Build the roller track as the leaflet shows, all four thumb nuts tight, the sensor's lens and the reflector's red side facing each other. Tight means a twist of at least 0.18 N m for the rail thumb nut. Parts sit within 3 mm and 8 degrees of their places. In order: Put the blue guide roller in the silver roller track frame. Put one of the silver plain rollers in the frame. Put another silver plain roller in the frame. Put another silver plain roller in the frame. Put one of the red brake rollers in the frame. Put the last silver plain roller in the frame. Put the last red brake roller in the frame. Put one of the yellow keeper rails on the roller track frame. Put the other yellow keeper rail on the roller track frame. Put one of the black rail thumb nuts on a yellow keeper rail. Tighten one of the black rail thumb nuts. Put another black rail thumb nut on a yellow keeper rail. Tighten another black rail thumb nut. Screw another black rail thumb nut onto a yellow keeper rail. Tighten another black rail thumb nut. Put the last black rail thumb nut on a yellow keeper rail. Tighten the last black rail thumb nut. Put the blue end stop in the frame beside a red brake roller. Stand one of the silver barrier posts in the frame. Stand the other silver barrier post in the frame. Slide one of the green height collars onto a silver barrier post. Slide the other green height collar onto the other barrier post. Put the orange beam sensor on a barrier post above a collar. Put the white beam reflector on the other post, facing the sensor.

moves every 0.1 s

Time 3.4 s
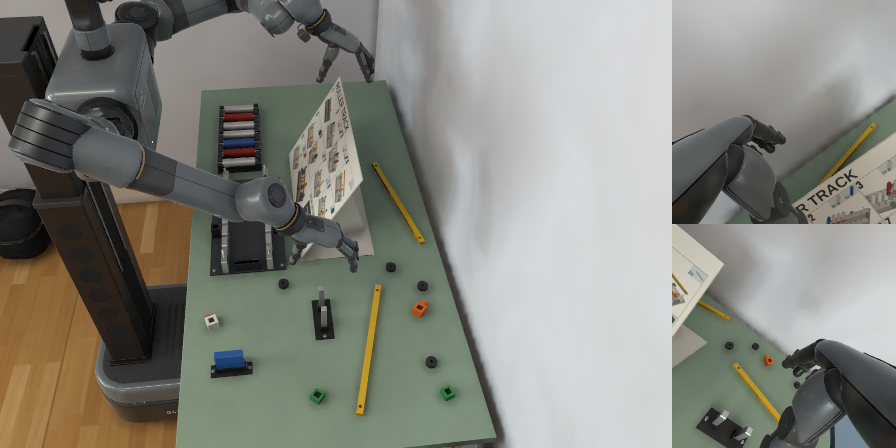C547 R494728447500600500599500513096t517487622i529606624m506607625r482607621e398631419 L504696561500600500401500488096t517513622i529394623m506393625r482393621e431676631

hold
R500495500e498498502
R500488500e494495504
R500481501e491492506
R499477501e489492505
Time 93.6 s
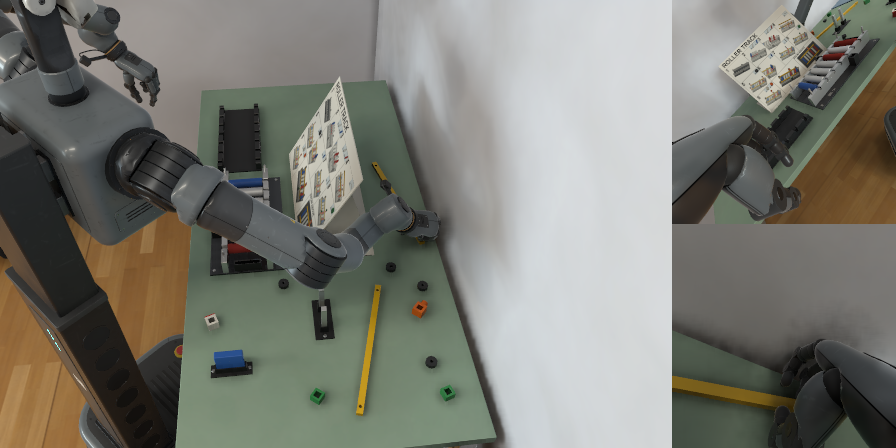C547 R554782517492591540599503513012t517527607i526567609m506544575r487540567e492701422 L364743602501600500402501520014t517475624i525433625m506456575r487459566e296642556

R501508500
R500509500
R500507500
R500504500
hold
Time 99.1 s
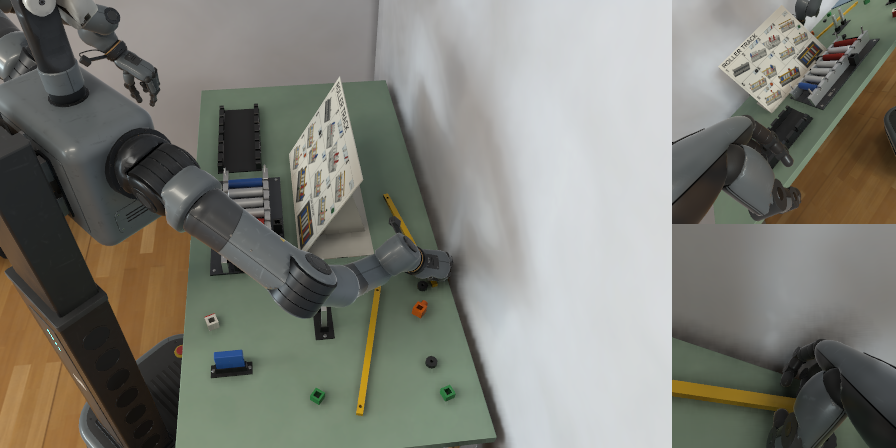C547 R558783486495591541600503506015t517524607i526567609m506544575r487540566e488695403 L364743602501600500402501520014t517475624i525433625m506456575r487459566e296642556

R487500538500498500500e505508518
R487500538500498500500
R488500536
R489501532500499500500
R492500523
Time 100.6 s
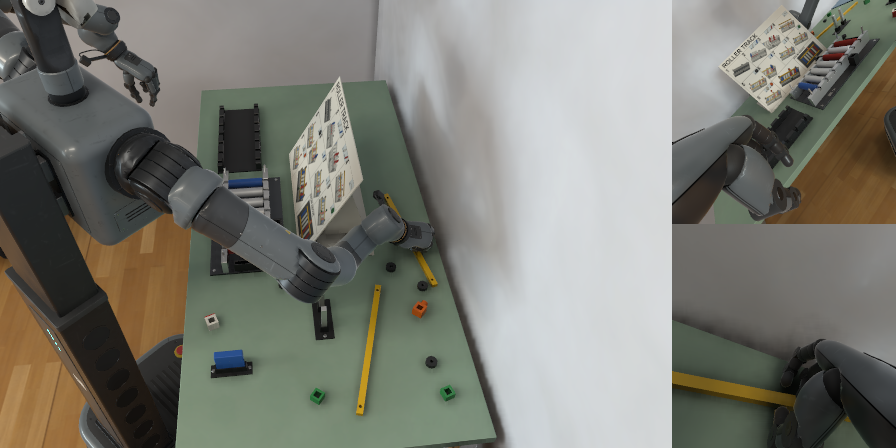C547 R550785510493591541599503510013t517526607i526567609m506544575r487540566e489703416 L364743602501600500402501520014t517475624i525433625m506456575r487459566e296642556

hold
Rt500501500i500497499
Rt500504500i500495499
R500503499i500495500
Rt500504500i500495500
Ri500495500
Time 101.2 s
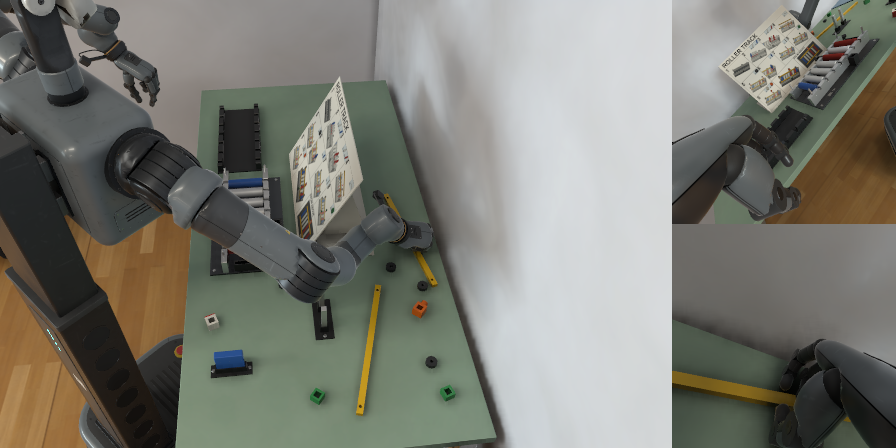C547 R550785510494591540599502511007t518529608i525562609m506544575r487540566e489703416 L364743602501600500402501520014t517475624i525433625m506456575r487459566e296642556

Rt500502500i500495500
Rt500497500i500495500
Ri500495500
Rt500501499i500499499
Rt501507498i500496497m500500498r500501498
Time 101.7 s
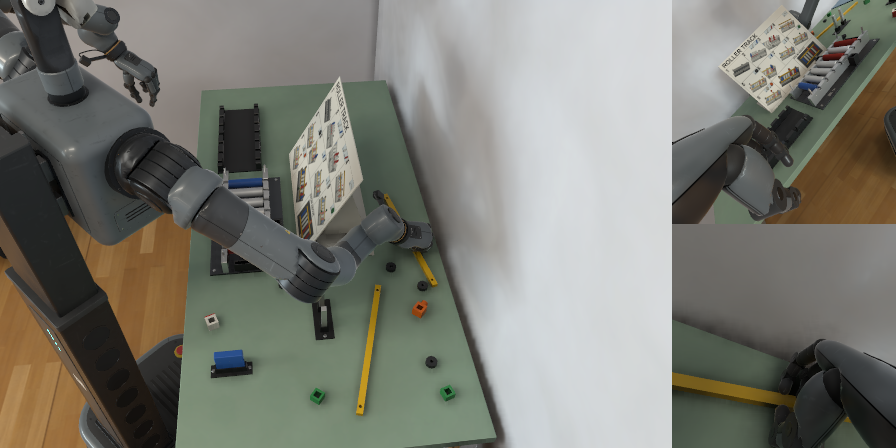C547 R550785510494591540599502510005t517528608i525556609m506544575r487540566e489703416 L364743602501600500402501520014t517475624i525433625m506456575r487459566e296642556

Rt501511496i500493495m500500497r500500497
Rt501511496i499492495r500500497
Rt501511496i499491495m500500497r500500497
Rm500500497r500500497
Rm500500497
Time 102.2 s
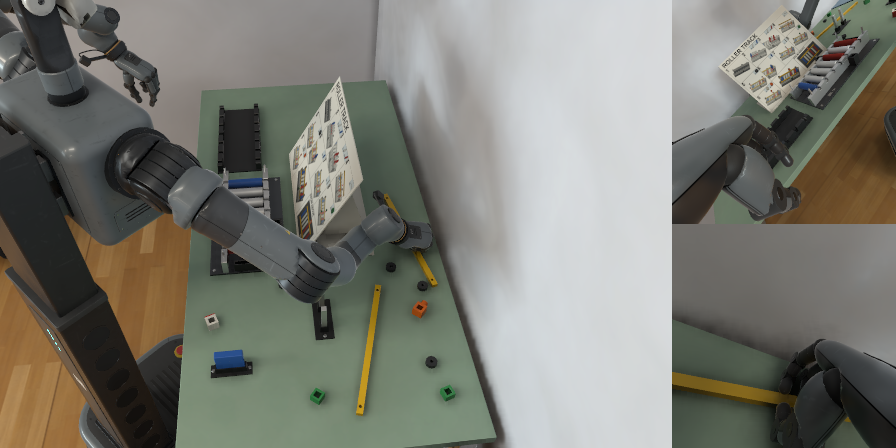C547 R550785510493591541599502511002t517531607i525556608m506544570r487541562e489703416 L364743602501600500402501520014t517475624i525433625m506456575r487459566e296642556

Rm500500497r500500497
Rm500500497
R500502499
R500496497m500500497r500501497
R502487492e505486491
R506477479t501509496i499492495m500501498
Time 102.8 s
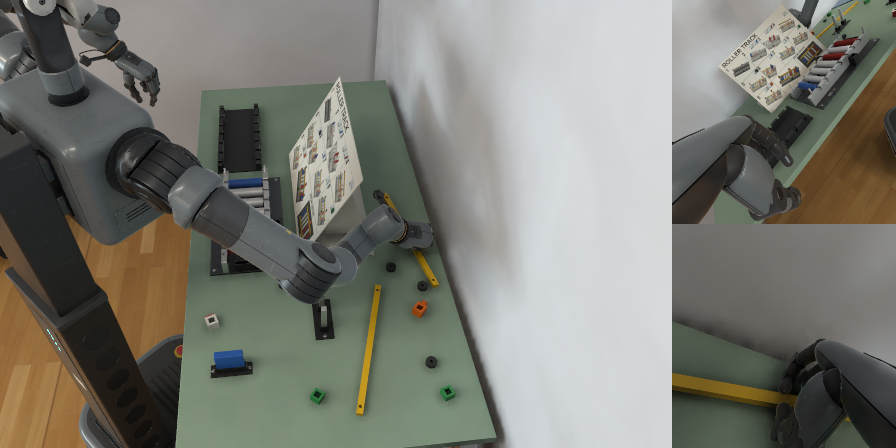C547 R550783508493591541599503510002t517531607i525556609m506544565r487541558e490701414 L364743602501600500402501520014t517475624i525433625m506456575r487459566e296642556

R508470468t501508497i499493496m500501498r500501499
R507462468t501507497
R506454477500501500500t502508497r500501499
R502449493t502509496i499491495
R498447506500501501500t502510496e506460494
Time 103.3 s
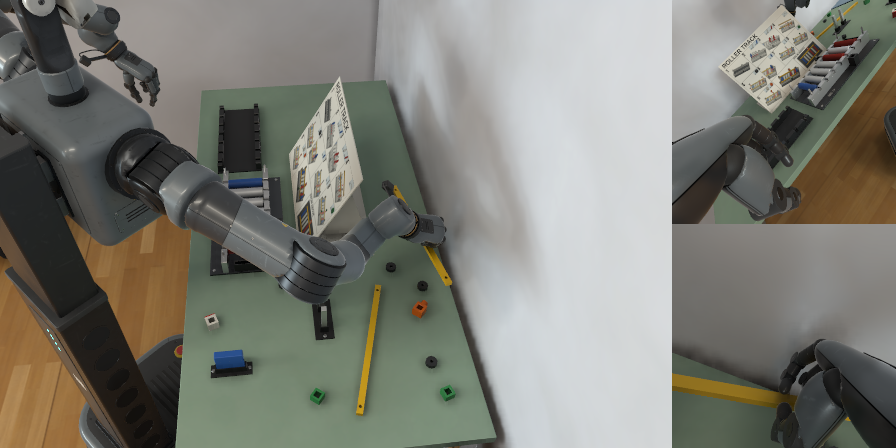C547 R553761496494591541600502509002t517531607i525556609m506545563r486543556e492682401 L364743602501600500402501520014t517475624i525433625m506456575r487459566e296642556

R497446514500502501500i499490494e506466500
R496447516t502512495i499489494e504471501
R494447517500501500500e503473502
R492448516500502500500
R486450519500502501500
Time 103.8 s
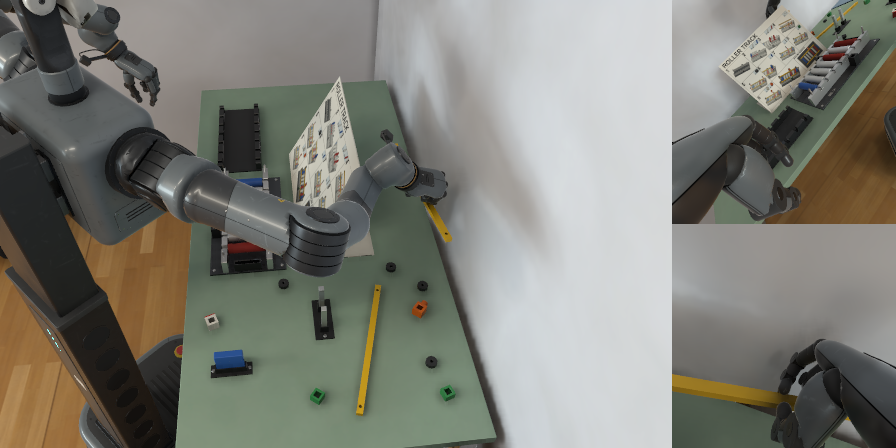C547 R550733504496591541600502506002t517531608i525556609m506545563r486543556e494666401 L364743602501600500402501520014t517475624i525433625m506456575r487459566e296642556

R479455522500502501500
R471461524
R465467525500501500500
R460473526500502500500
R457478526
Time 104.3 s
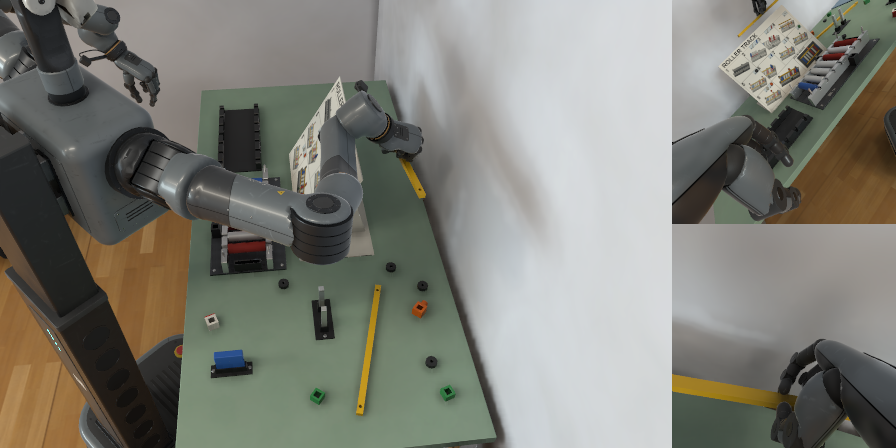C547 R534713517497591542600503502002t517531608i525556609m506545563r486543556e496664406 L364743602501600500402501520014t517475624i525433625m506456575r487459566e296642556

R455481526500501500500e510512523
R454483526500501500500e510513527
R453490524500502500500e510514532
R452500521
R454515515500502501500
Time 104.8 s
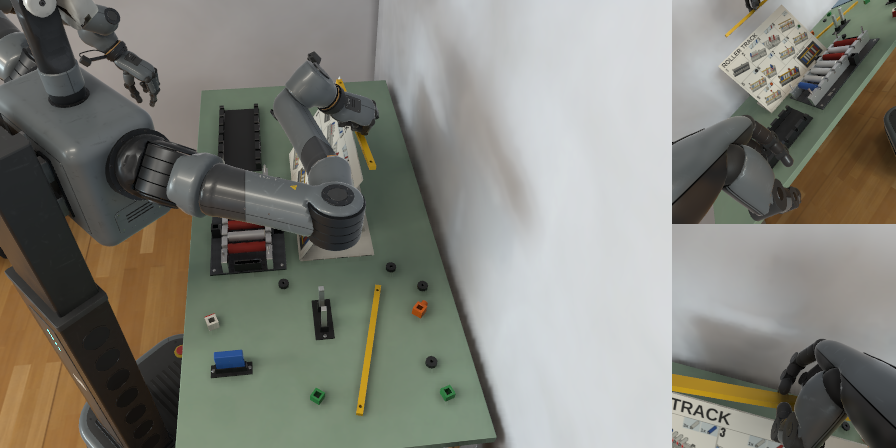C547 R509707530498591542600502499002t517531608i525556609m506545563r486543556e501672420 L364743602501600500402501520014t517475624i525433625m506456575r487459566e296642556

R458529508500503501500t502510496i499490494
R465541500t501506497i499493496
R471546496500502500500t501505498i499494497
R472547494500502500500e494525505
R470546493500502500500e493525504
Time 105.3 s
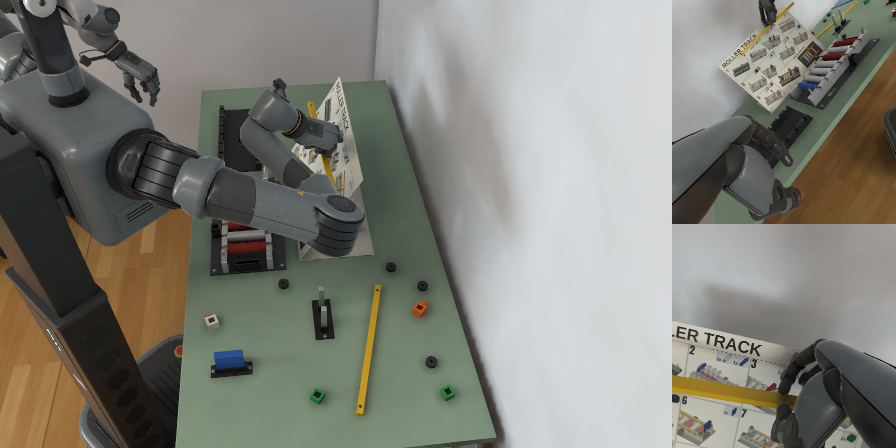C547 R492725531500591542600503495002t517531608i525556610m506545563r486543556e500686428 L364743602501600500402501520014t517475624i525433625m506456575r487459566e296642556

R467544492e491527506
R464541491500501500500e489529507
R461537491e487529509
R459535491501501500500e485529511
R459533491e485527511
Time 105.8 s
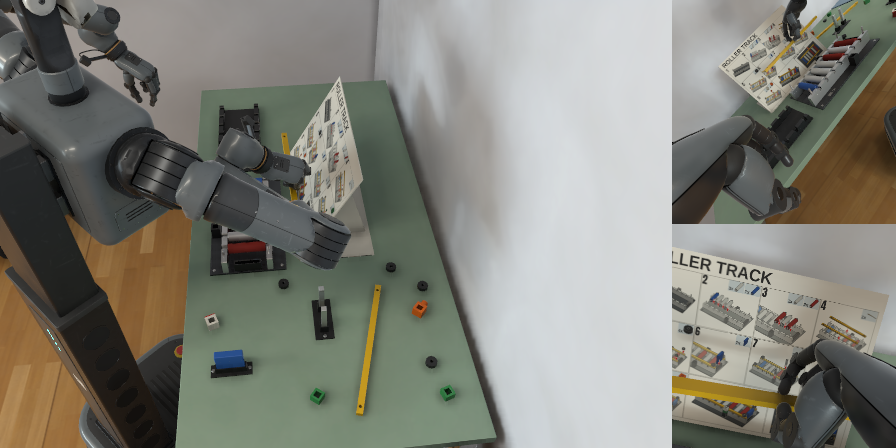C547 R470749526501590543600503492002t517531608i525555610m506545563r486543556e493702433 L364743602501600500402501520014t517475624i525433625m506456575r487459566e296642556

R460531491e484526511
R469529493e485521509
R479526495500501501500e484520502
R489520497e486517496
R496513498e490512495
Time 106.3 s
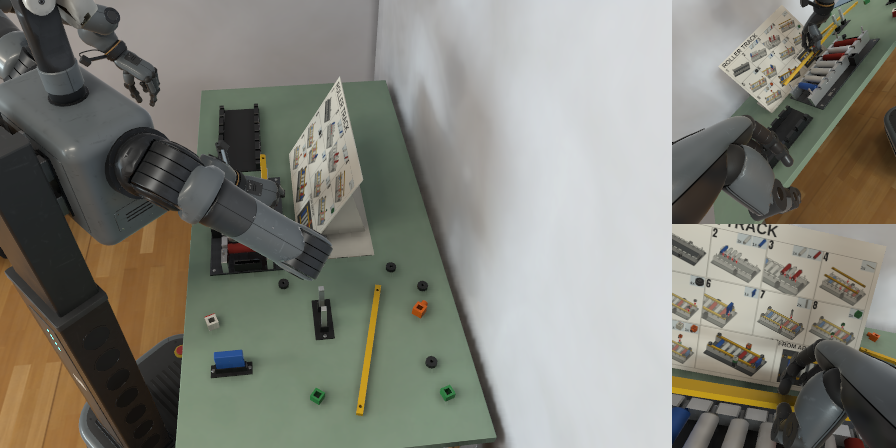C547 R456763523501590543599503490002t517531608i525555610m506545563r486543556e485714435 L364743602501600500402501520014t517475624i525433625m506456575r487459566e296642556

R500506499e495505497
hold
hold
R500500500
R500500500500500499500
R500500500500500498500e496504500
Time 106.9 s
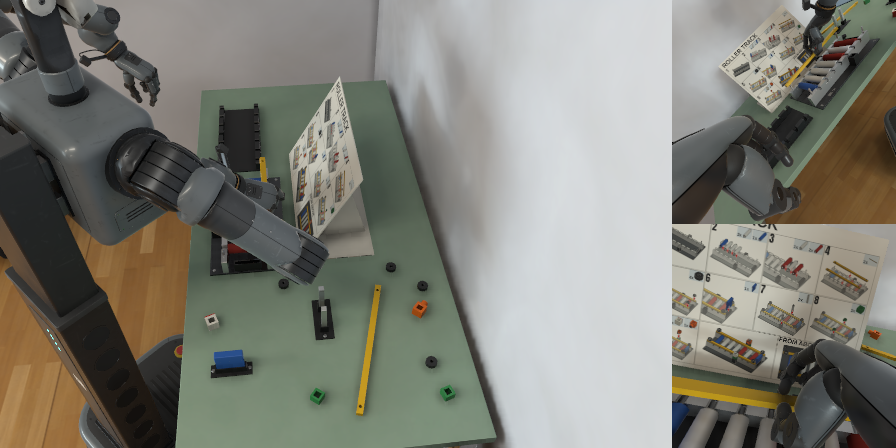C547 R456765523501590543599503490002t517531608i525555610m506545563r486543556e484715434 L364743602501600500402501520014t517475624i525433625m506456575r487459566e296642556

R499499500500500496500e493507499
R498499499501501494500e489511499
R498499499501501492500e486514499
R498500499501501492500
R499500499501501493500e489509500
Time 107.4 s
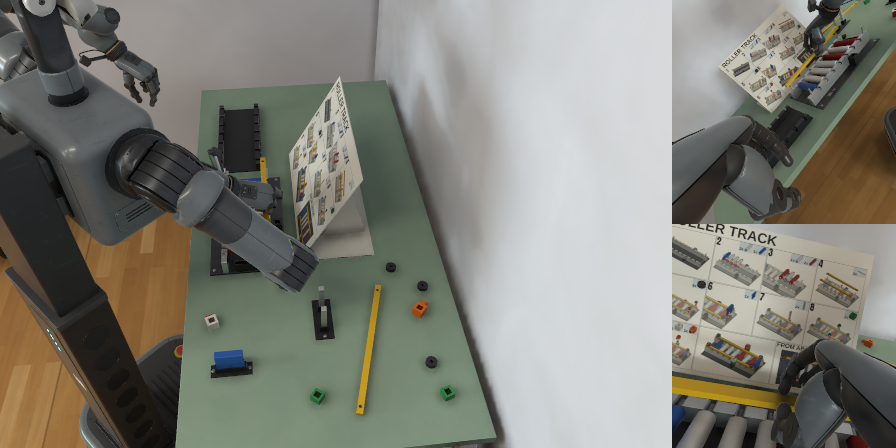C547 R455765523512589544599492489002t517531608i525555610m506545563r486543556e479720434 L364743602501600500402501520014t517475624i525433625m506456575r487459566e296642556

R500500499501501495500
R500500499501501497500e492506497
Re494505498
hold
hold
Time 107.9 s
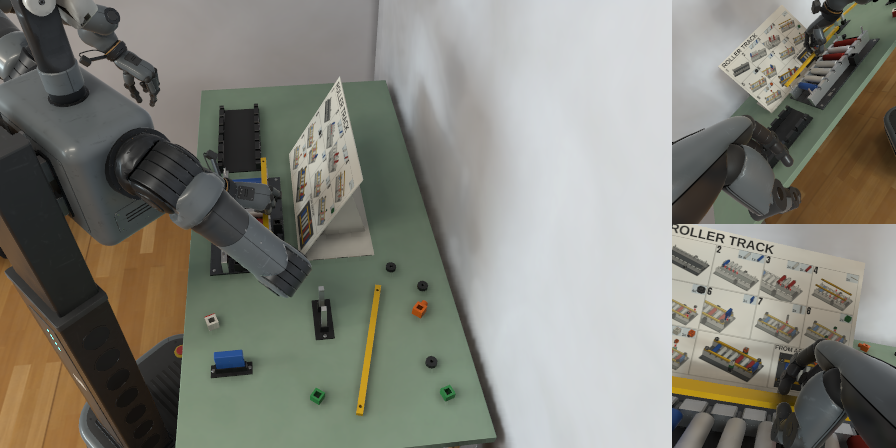C547 R456765522517588544598487488002t517531608i525555610m506545563r486543556e475723433 L364743602501600500402501520014t517475624i525433625m506456575r487459566e296642556

hold
R501500500500500499500e498501498
R501501500e495503495
Re494504494
R500502499
R500503499e494505494
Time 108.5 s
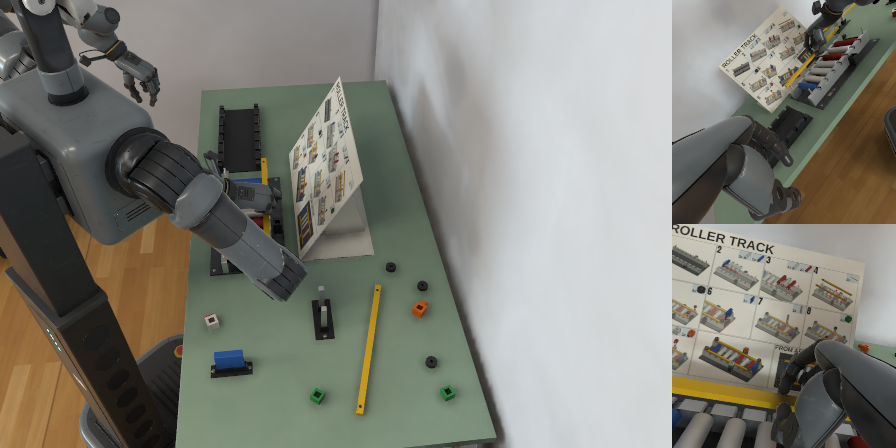C547 R456765522518588544598486488002t517531608i525555610m506545563r486543556e473724432 L364743602501600500402501520014t517475624i525433625m506456575r487459566e296642556

R500504500e492506493
R500504500501500500500e492505494
R499504500e493504495
Rt502505498i499494495e496503497
hold
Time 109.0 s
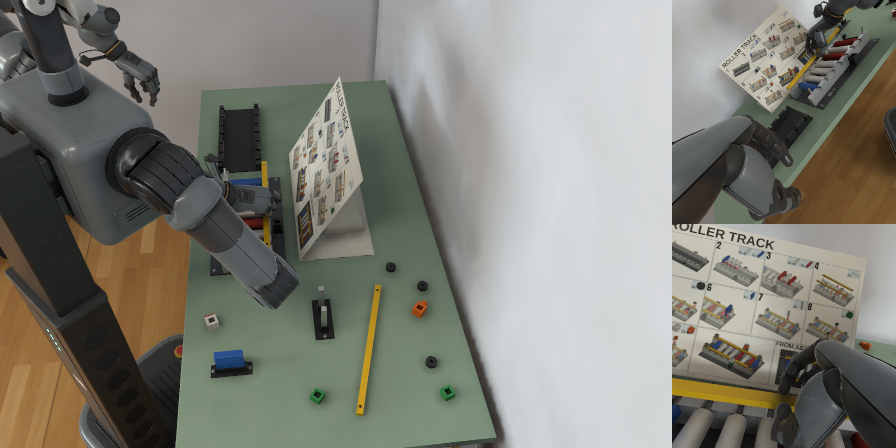C547 R456767522518587545598486488002t517531608i525555610m506545563r486543556e469727429 L364743602501600500402501520014t517475624i525433625m506456575r487459566e296642556

Rt502507498i499493495
Rt502508497i499492495
Ri499491495
R501501500500499500500
hold
